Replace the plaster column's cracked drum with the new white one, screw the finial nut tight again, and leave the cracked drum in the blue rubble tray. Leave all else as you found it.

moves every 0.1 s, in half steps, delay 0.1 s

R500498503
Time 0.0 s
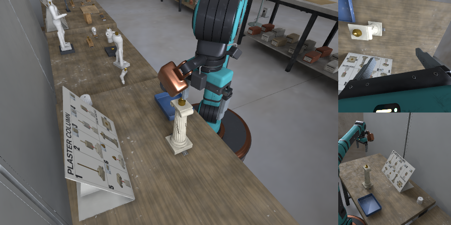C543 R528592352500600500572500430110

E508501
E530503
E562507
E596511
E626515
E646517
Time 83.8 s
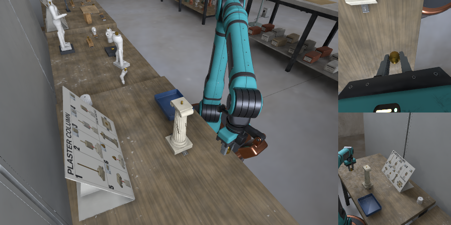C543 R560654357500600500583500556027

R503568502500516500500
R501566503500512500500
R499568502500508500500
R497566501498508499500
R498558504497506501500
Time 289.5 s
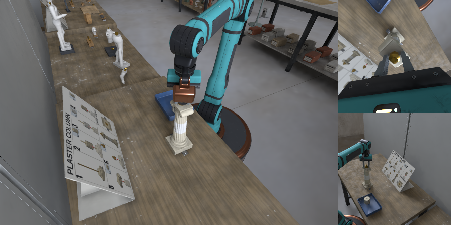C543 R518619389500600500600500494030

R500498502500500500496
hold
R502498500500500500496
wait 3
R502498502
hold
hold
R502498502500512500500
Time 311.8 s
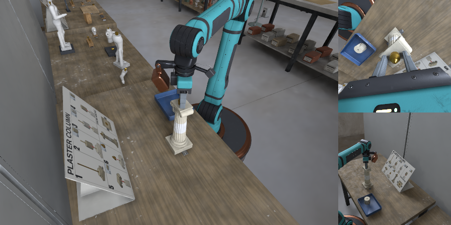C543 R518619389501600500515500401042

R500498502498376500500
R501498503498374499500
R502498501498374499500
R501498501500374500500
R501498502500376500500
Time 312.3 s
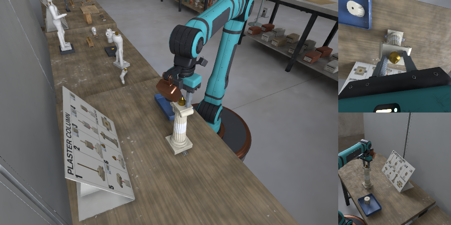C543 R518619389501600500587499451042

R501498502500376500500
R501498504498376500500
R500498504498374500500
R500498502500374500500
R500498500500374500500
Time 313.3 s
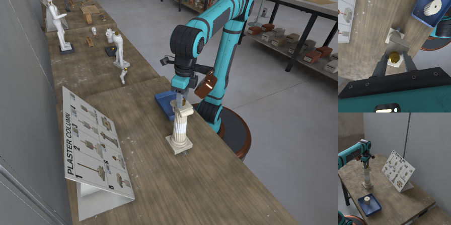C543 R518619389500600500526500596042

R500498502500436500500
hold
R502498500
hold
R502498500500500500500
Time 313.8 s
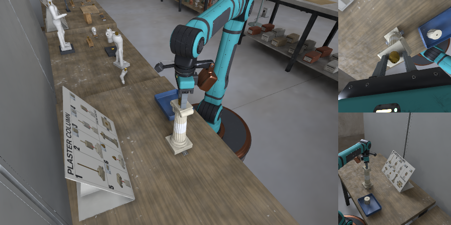C543 R518619389500600500489500599042

hold
hold
R500498502500500500496
hold
R500498502500500500496
R502498502500500500496
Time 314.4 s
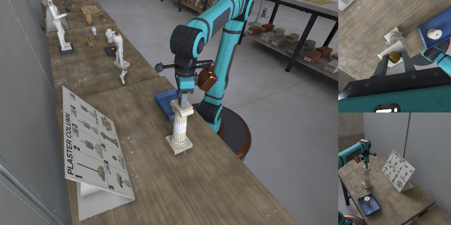C543 R518619389500600500489500599037

R502498502500500500496
R502498502500500500496
R502498502500500500496
R502498500500500500496
R502498500500500500496
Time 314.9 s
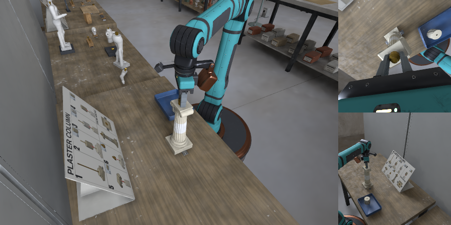C543 R518619389500600500489500599028

hold
R502498502500500500496
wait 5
R502498502500518500500
R502498502500548500500
R500498502500578500500
R500498502500582500500
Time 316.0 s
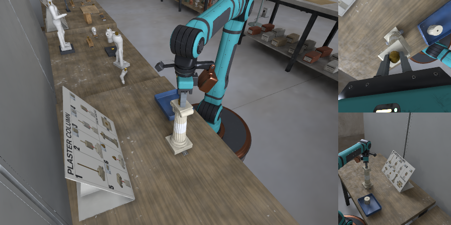C543 R518619389500600500510500599028

R500498502500568500500
R500498502500492500500
hold
hold
R502498501
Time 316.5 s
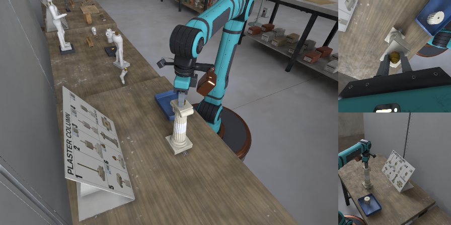C543 R518619389500600500520500598028

hold
R500498502500500500515
hold
hold
hold
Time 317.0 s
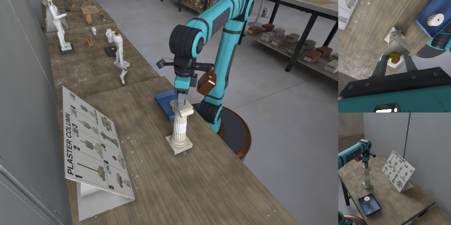C543 R517619389500600500520500598043

hold
R502498502500498500500
R502498502500496500500
hold
R502498502
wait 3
R502498502500500500496
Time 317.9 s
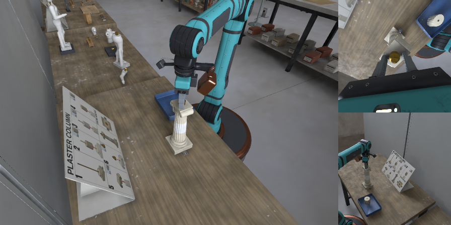C543 R518619389500600500518500598043

hold
R502498502500500500496
R500498502
R500498502500500500496
hold
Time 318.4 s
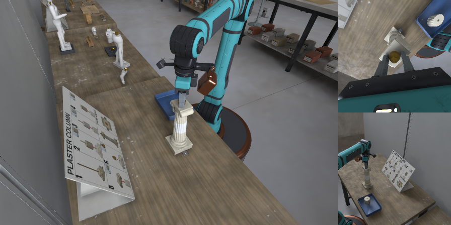C543 R518619389501600500518500598031

R500498502500500500496
hold
R502498502500500500496
hold
hold
hold
hold
R500498502
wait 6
R500498502500504500500
R500498502500512500500
R502498502500522500500
R502498502500524500500
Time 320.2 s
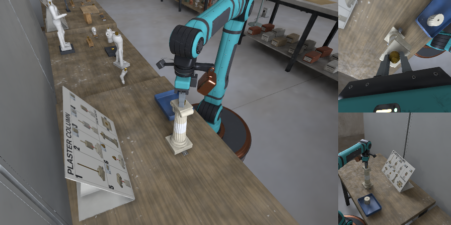C543 R518619389501600500521500598028

R502498501498520500500
R501498502498516501500
R501498502500512500500
R501498502500510500500
R501498502500510500500
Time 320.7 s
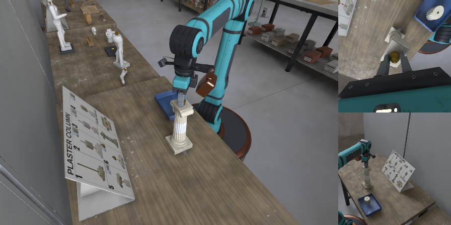C543 R518619389501600500533500594028

R501498502500510500500
R501498502501510502500
R501498502501510502500
R503498501500514500500
R503498501500518500500
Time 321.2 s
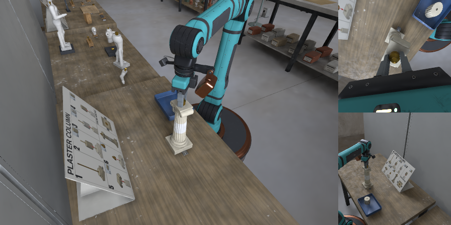C543 R518619389500600500540500592027

R501498502500524500500
R501498502500526500500
R501498502500528500500
R501498502500524500500
R501498502500500500500
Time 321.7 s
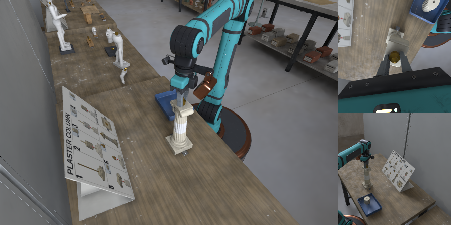C543 R518619389500600500554500584028

hold
hold
hold
hold
R501498502500498500515
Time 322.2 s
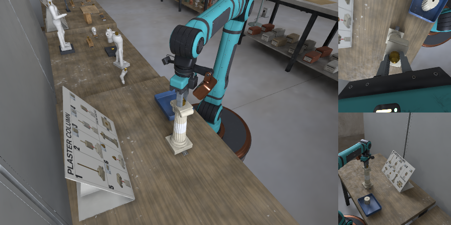C543 R518619389500600500553500585027

hold
hold
hold
hold
R501494502
R501490502500500500508
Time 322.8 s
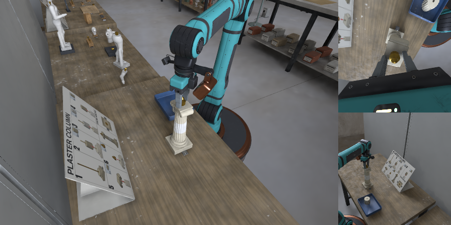C543 R518619389500600500552500585042

R501482502
R501476502500500500509
R503466501
R503458501500500500509
R503454501
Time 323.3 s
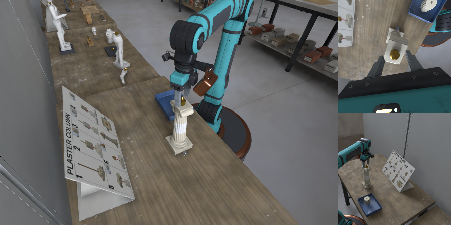C543 R518614389500600500552500585068

R504452502500500500510
R504454500
R510456496500500500509
R520460487
R532466480500500500510
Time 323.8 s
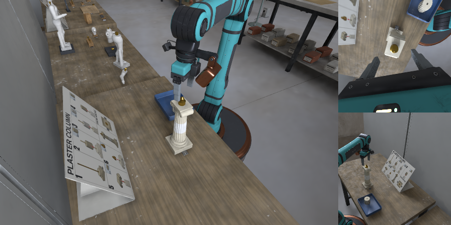C543 R519605388500600500552500585087

R546472472
R555476464500500500509
R564478456
R571480452500500500504
R573482451
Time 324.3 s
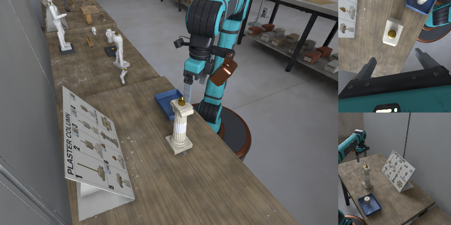C543 R530600380500600501552500585110

R574484452
R574482452
R572482453
R563482457
R550488462
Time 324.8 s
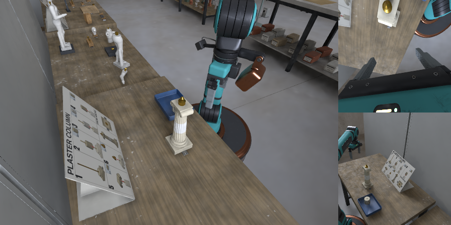C543 R545597370500600501552500585110

R535490474
R523492484
R512494493
hold
hold
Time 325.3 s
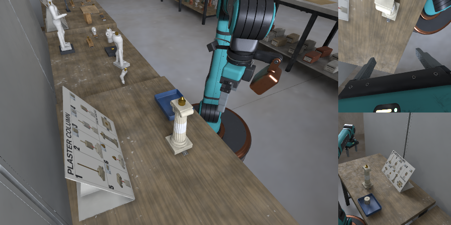C543 R550596365500600500552500585110

hold
hold
hold
hold
hold
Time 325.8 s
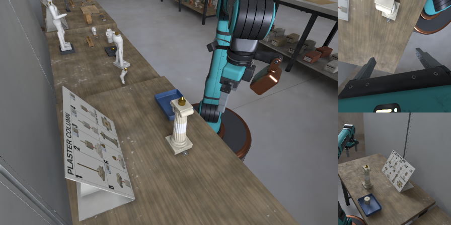C543 R550596365500600500552500585110

hold
hold
hold
hold
hold
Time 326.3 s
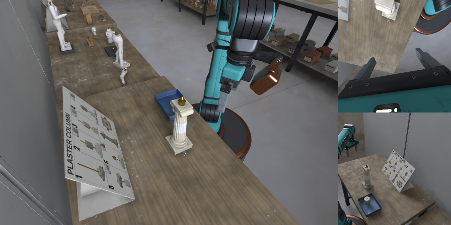C543 R550596365500600500552500585110

done
